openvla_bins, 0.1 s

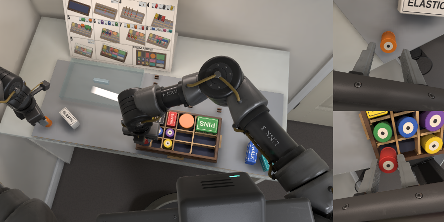R -78 91 1062, 2 36 93, 99 16 -8, 30. L -449 23 1102, 1 36 93, 58 76 -30, 44. Base. Camera 1113, -1 -35 -93

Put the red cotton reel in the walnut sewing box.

128 128 129 128 128 128 60 128 128 128 128 128 128 102 128 128 128
